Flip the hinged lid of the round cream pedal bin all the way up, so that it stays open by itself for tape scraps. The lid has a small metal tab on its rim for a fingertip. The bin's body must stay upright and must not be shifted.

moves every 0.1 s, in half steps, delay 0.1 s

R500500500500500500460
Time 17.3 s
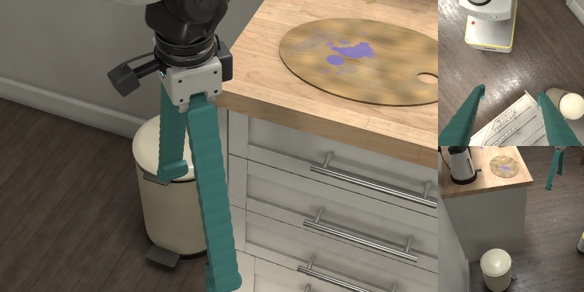C545 R489686394500600501463500593190e411520312

R498502502500500500460
R494504504502498500460
R488508507504498498500
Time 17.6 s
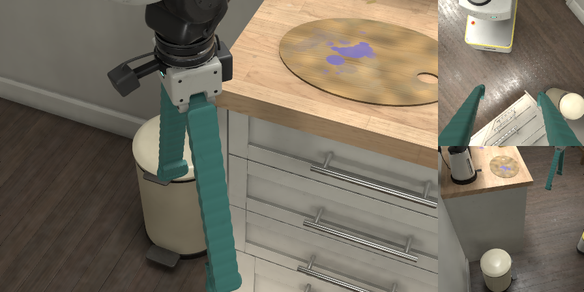C545 R489687394500600501463499593188e411520312

R484512509504496496460
R477518513506494496460
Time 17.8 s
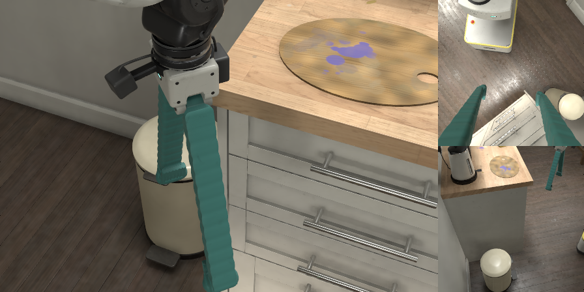C545 R488687394501600502463499593176e410520311

R471524520508492496460
R465528524510492495460
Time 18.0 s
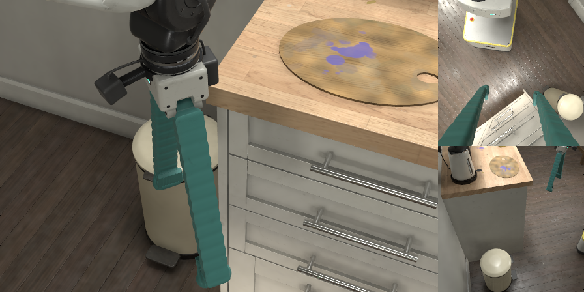C545 R485690396503600504460498592153e407519310

R463534526510490493460
R460538530512488493460
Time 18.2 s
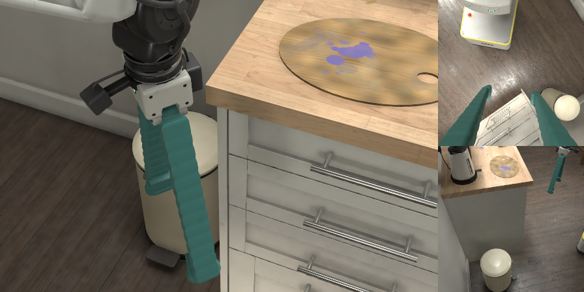C545 R481693399505600507457496590135e405519310

R454542537512488493460
R452546541514488491460
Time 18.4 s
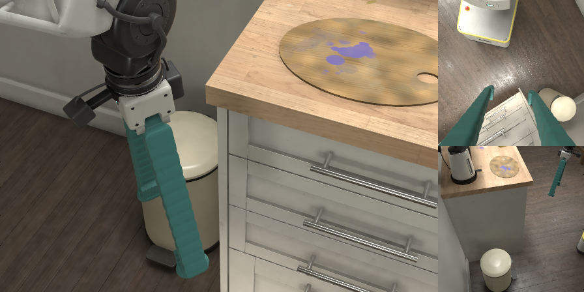C545 R477697403508599511453494588117e403518310

R450550543516486491460
R448550545518486491460
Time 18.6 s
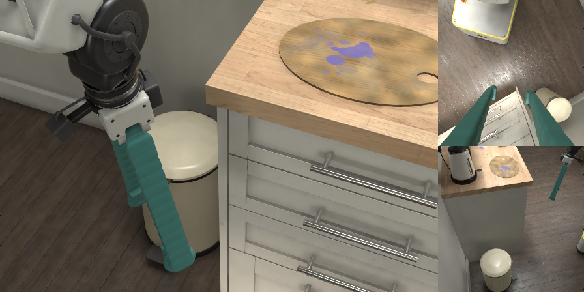C545 R472703407511598515449492585099e401518311

R449552547518486491460
R449554549517484489460
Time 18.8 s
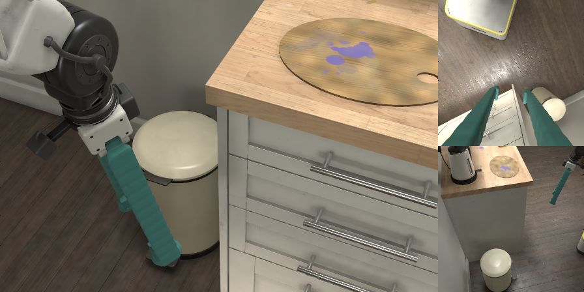C545 R466708412514597521444490582081e400518313

R451560551517484489460
R451562555519484489460
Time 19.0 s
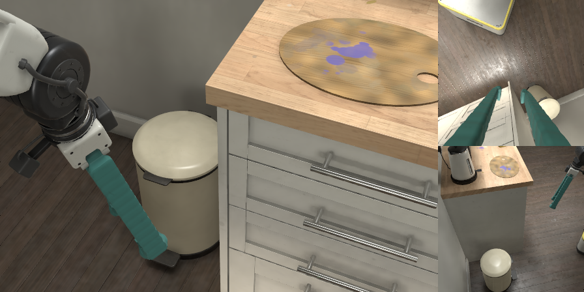C545 R462713416516595525440489579068e399519314

R453562557519484489460
R457562558519484489460
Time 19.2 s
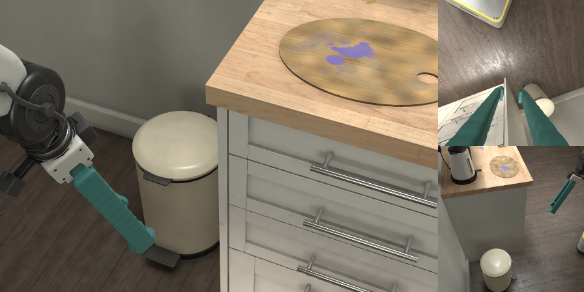C545 R456721423519592534434487574045e399521322

R457564562519484489460
R456566567519486487500
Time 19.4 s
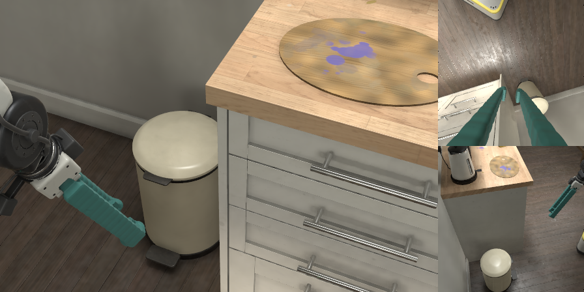C545 R453728429520589541429485569027e401524330

R456564569519486485500
R466564566521486485500
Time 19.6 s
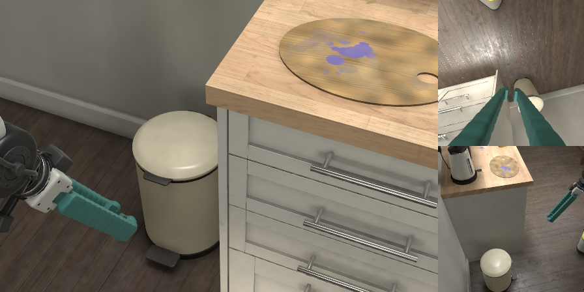C545 R448735436523585547425485565009e402528341

R472564568521486485500
R478562567519486485500
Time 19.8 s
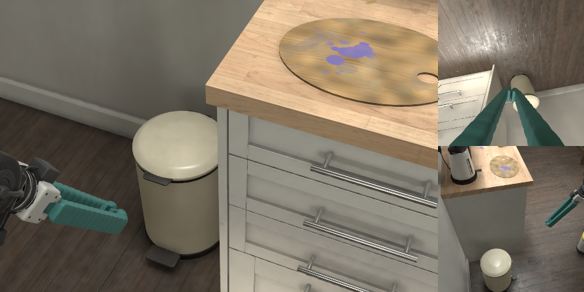C545 R445741443526580554421485560000e403535354

R482560563519488485500
R487558563519490487500
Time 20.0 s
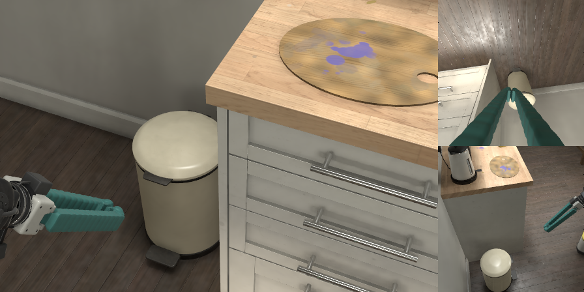C545 R442748450528576559418487556000e405543367

R490556565519490485500
R493554562519490485500
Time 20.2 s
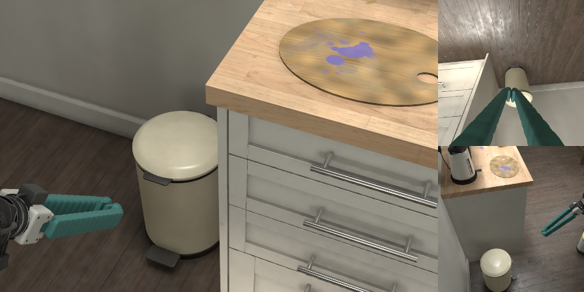C545 R441754456529571564416487552000e406553380

R497556560517492485500
R503556560517492485500
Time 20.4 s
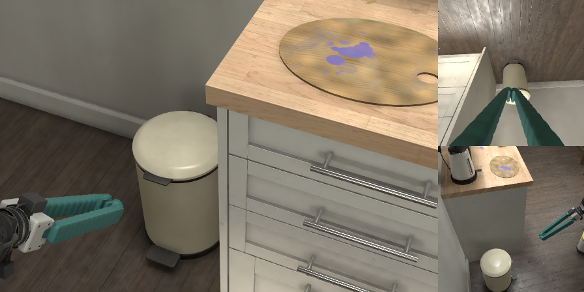C545 R440759463531565569413489549000e407563391

R505556560517494485500
R507552558519494485500
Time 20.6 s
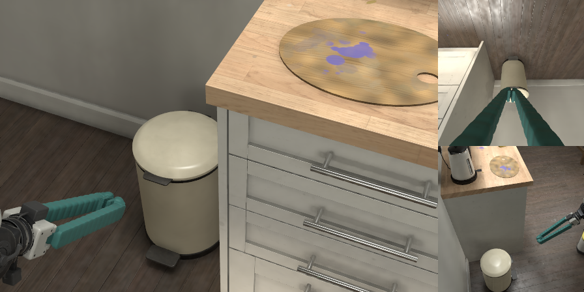C545 R440765469532560573412491546000e408575402

R507550556517494485500
R509546554517496487500
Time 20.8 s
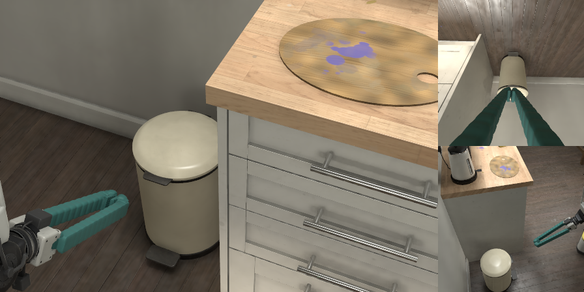C545 R441771475533554577410493544000e409587411

R509542552515496487500
R511542545515496487500
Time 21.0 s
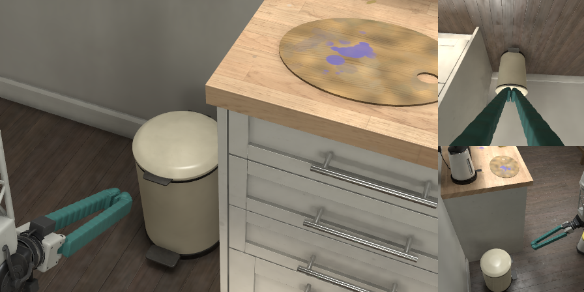C545 R442775481534549580409495542000e410598418

R512536543513498489500
R512534539512498491500
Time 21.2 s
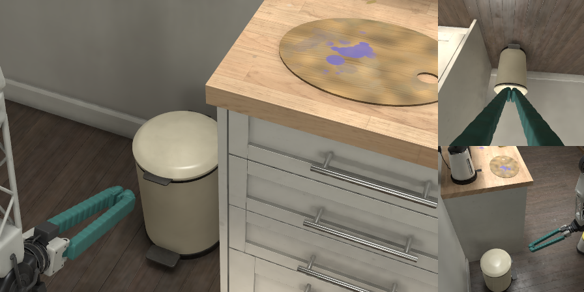C545 R443780486535544583409497541000e411608423

R512528535512500491500
R512526529510500491500
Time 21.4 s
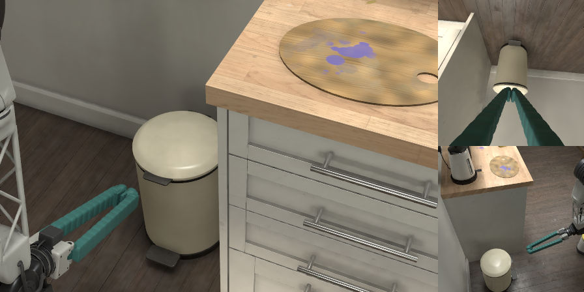C545 R444783490536540584408498540000e411616427

R509520524508500494500
R507514520506500496500
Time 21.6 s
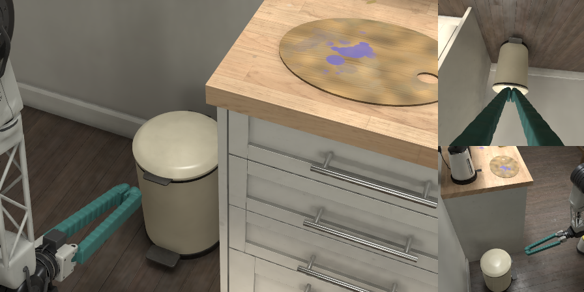C545 R445785493537536585408500540000e412621430

R505512512
R502506508502500498500
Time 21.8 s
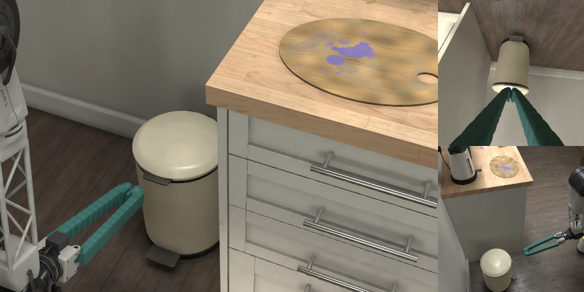C545 R446787495538535586408500540000e412623430

hold
R500500500
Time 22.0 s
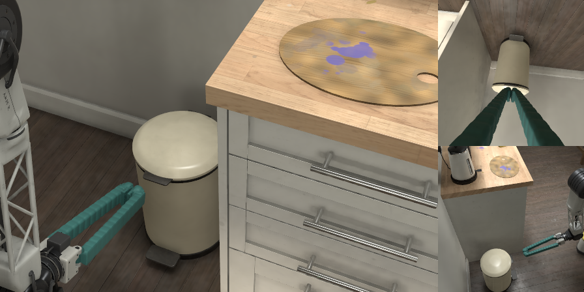C545 R446788496538534586408501540000e412625431

hold
hold
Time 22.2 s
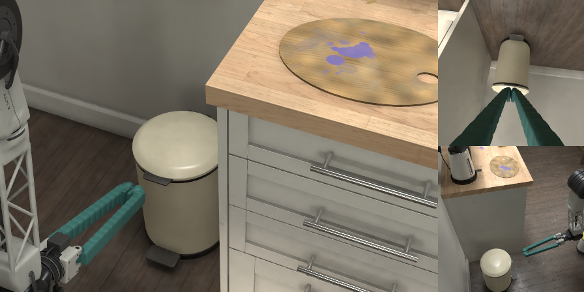C545 R446787496538534586408501540000e412625431

R502504500
R502510502
R502518506
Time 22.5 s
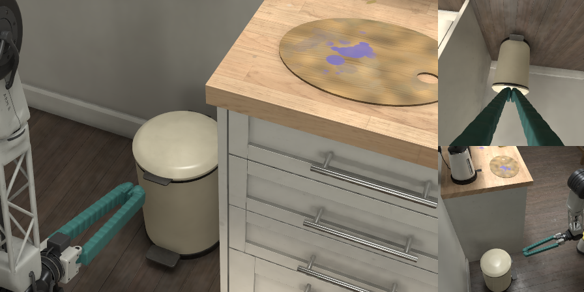C545 R446788496538534586408501540000e412626431

R504526508
R507534512
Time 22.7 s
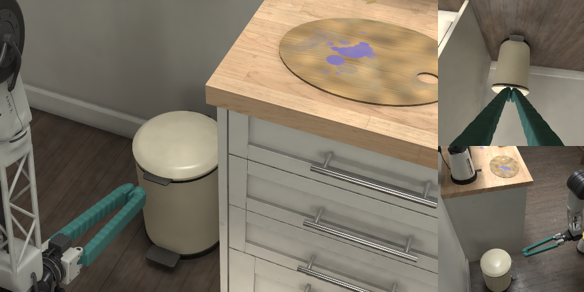C545 R447790497538534586408501540000e412629432

R507538516
R507538518
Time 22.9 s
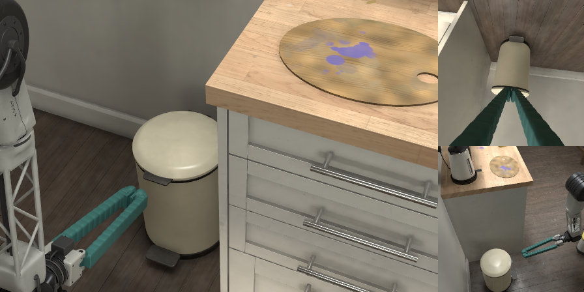C545 R447794498538534586408501540000e413633434

R509538520
R511536521
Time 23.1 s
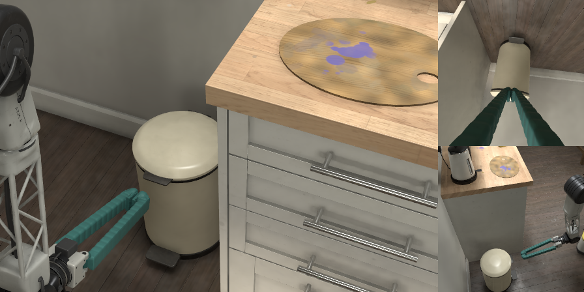C545 R448798500538533586408501540000e414637435

R511536523
R514532527
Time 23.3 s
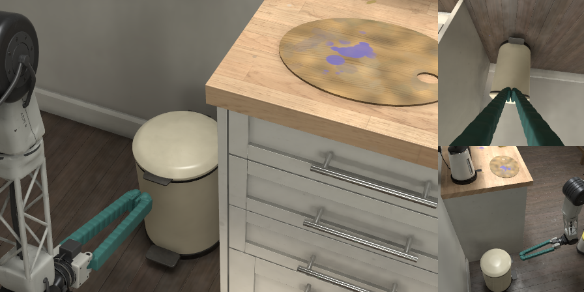C545 R449803503538533586408501540000e415641436

R514526529
R514522527
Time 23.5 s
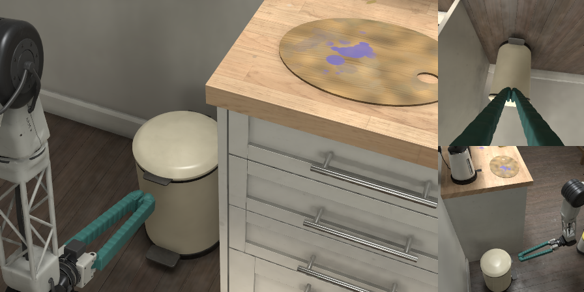C545 R451806506538533586408501540000e416643436

R512516527
R512510527
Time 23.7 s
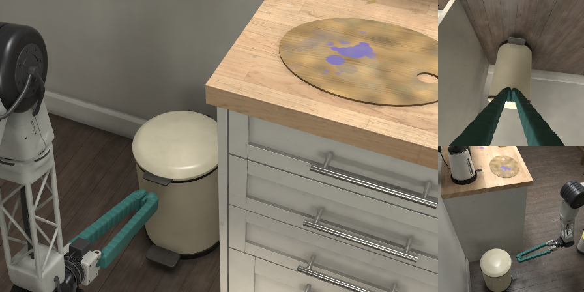C545 R452808509538533586408501540000e416645436

R510504528
R509502522
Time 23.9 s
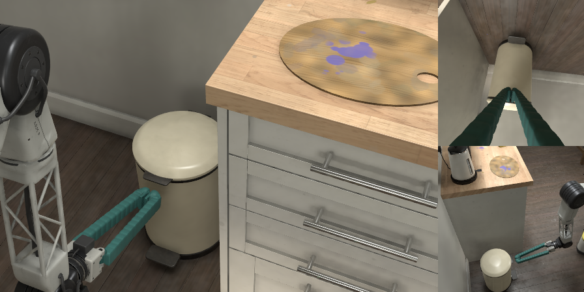C545 R453809511538533586408501540000e417645436

R507500518
R507502514
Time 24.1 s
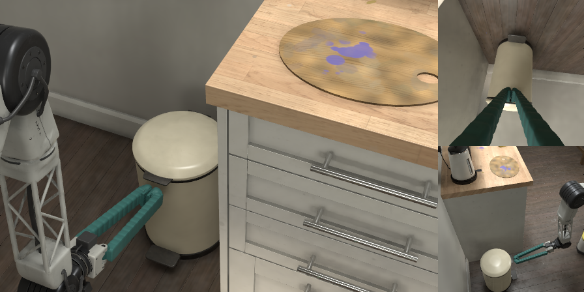C545 R454809513538533586408501540000e417645436

R504500508
R502498504
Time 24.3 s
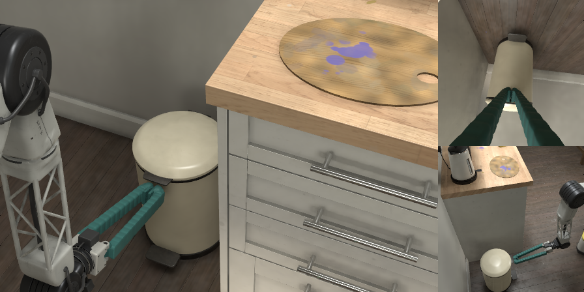C545 R455810515538534586408501540000e417645436

hold
hold
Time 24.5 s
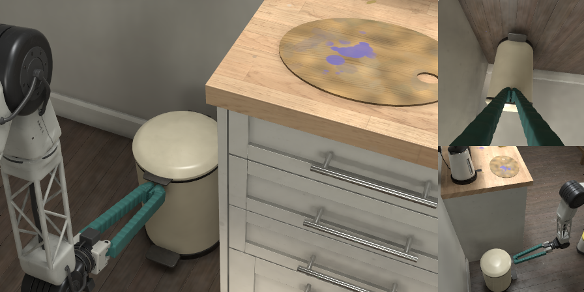C545 R455809515538534586408501540000e417645436

hold
R500498500
R500494500
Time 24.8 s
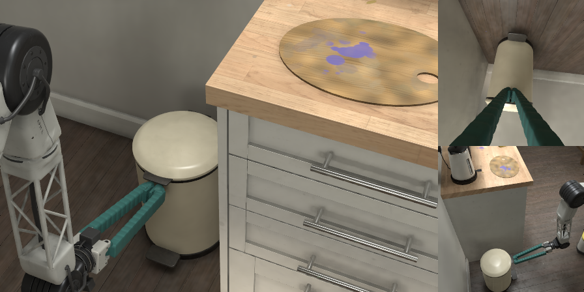C545 R455809515538534586408501540000e417645436

R500488500
R500482500
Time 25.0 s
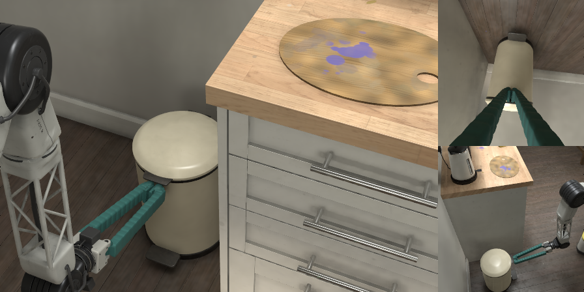C545 R455808516538534586408501540000e417644436

R500478500
R500474502
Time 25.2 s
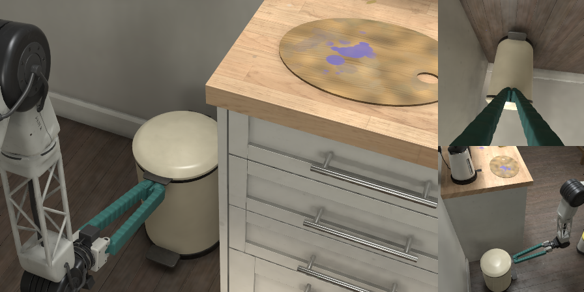C545 R455806516538534586408501540000e417641435

R502468504
R504464506
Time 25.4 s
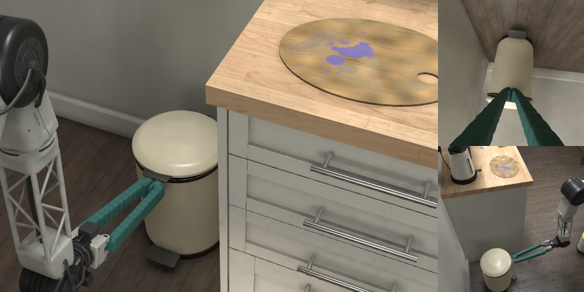C545 R455803516538534586408501540000e417638434

R504462508
R504460508
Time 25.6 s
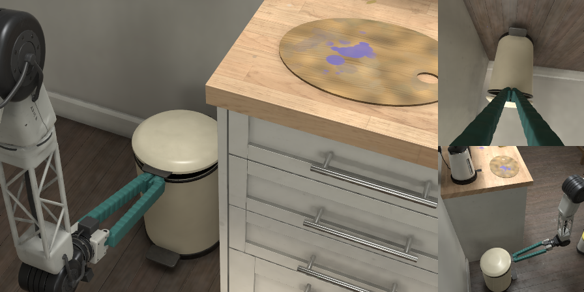C545 R456799517538534586408501540000e417634433

R507456510
R507454510
